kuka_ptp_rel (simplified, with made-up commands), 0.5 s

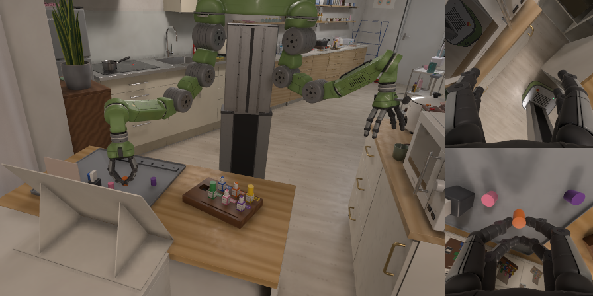R joints 33 20 29 52 149 117 0, 557 -459 69, 16 6 -98, -34 94 1, 17, tips 18 -16 146, 18 17 147, -18 7 144, -18 -5 144. L joints 45 -15 81 62 69 -159 141, 391 509 253, 15 15 -98, 46 -89 -6, 126, tips 18 74 147, 18 -74 147, -18 -74 147, -18 74 147. Torso joints 808. Base. Camera 1491 -75 672, -90 -3 -43, -5 100 4

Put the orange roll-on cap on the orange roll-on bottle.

R: PTP_REL {A1 0.03, A2 -0.37, A3 1.23, A4 0.38, A5 -0.99, A6 1.82, A7 -0.86}
R: GRIP(2.2)
L: PTP_REL {A1 0.05, A2 -0.01, A3 -0.01, A4 0.02, A5 0.02, A6 0.01, A7 -0.04}
